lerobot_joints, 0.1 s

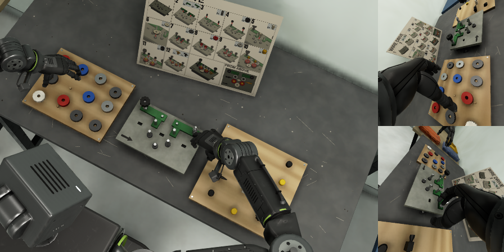R joints 93 63 -113 111 104 -36 -33, 463 -187 128, 1 1 -100, 36 93 1, 40, tips 13 13 104, 20 66 105, 5 65 105, -8 34 55, -18 33 50. L joints 76 81 -91 117 88 -42 -11, 450 281 144, 0 0 -100, -71 71 0, 81, tips 13 10 103, 18 -89 104, 3 -90 105, -11 -90 102, -24 -88 86. Torso joints 809. Base. Camera 34 -251 1396, 35 10 -93, 46 -89 8
{"right_j1.pos": 93.5, "right_j2.pos": 62.9, "right_j3.pos": -113.1, "right_j4.pos": 111.1, "right_j5.pos": 104.5, "right_j6.pos": -36.4, "right_j7.pos": -32.7, "right_grip.pos": 50, "right_thumb_x.pos": 12.6, "right_thumb_y.pos": 12.8, "right_thumb_z.pos": 104.3, "right_index_x.pos": 20.0, "right_index_y.pos": 65.9, "right_index_z.pos": 104.9, "right_middle_x.pos": 5.2, "right_middle_y.pos": 65.1, "right_middle_z.pos": 104.9, "right_ring_x.pos": -8.3, "right_ring_y.pos": 33.9, "right_ring_z.pos": 55.2, "right_little_x.pos": -17.8, "right_little_y.pos": 32.7, "right_little_z.pos": 49.8, "left_j1.pos": 76.0, "left_j2.pos": 80.9, "left_j3.pos": -90.7, "left_j4.pos": 117.5, "left_j5.pos": 88.1, "left_j6.pos": -41.6, "left_j7.pos": -11.1, "left_grip.pos": 100, "left_thumb_x.pos": 12.7, "left_thumb_y.pos": 10.4, "left_thumb_z.pos": 103.3, "left_index_x.pos": 17.7, "left_index_y.pos": -89.1, "left_index_z.pos": 104.2, "left_middle_x.pos": 3.3, "left_middle_y.pos": -89.6, "left_middle_z.pos": 105.2, "left_ring_x.pos": -10.5, "left_ring_y.pos": -90.1, "left_ring_z.pos": 102.1, "left_little_x.pos": -23.7, "left_little_y.pos": -88.0, "left_little_z.pos": 85.7, "t1.pos": 808.6, "forward.pos": 0.0, "left.pos": 0.0, "turn_left.pos": 0.0}

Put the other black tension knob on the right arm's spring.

{"right_j1.pos": 92.4, "right_j2.pos": 73.4, "right_j3.pos": -112.5, "right_j4.pos": 110.8, "right_j5.pos": 110.7, "right_j6.pos": -40.2, "right_j7.pos": -45.7, "right_grip.pos": 50, "right_thumb_x.pos": 12.6, "right_thumb_y.pos": 11.8, "right_thumb_z.pos": 104.5, "right_index_x.pos": 20.3, "right_index_y.pos": 66.2, "right_index_z.pos": 104.9, "right_middle_x.pos": 5.2, "right_middle_y.pos": 65.2, "right_middle_z.pos": 104.8, "right_ring_x.pos": -8.3, "right_ring_y.pos": 33.9, "right_ring_z.pos": 55.4, "right_little_x.pos": -17.2, "right_little_y.pos": 32.7, "right_little_z.pos": 49.3, "left_j1.pos": 76.0, "left_j2.pos": 80.8, "left_j3.pos": -90.7, "left_j4.pos": 117.4, "left_j5.pos": 88.0, "left_j6.pos": -41.6, "left_j7.pos": -11.1, "left_grip.pos": 100, "left_thumb_x.pos": 12.7, "left_thumb_y.pos": 10.3, "left_thumb_z.pos": 103.3, "left_index_x.pos": 17.7, "left_index_y.pos": -89.0, "left_index_z.pos": 104.3, "left_middle_x.pos": 3.3, "left_middle_y.pos": -89.5, "left_middle_z.pos": 105.2, "left_ring_x.pos": -10.5, "left_ring_y.pos": -90.1, "left_ring_z.pos": 102.1, "left_little_x.pos": -23.7, "left_little_y.pos": -87.9, "left_little_z.pos": 85.7, "t1.pos": 808.7, "forward.pos": 0.1, "left.pos": -0.2, "turn_left.pos": 0.0}
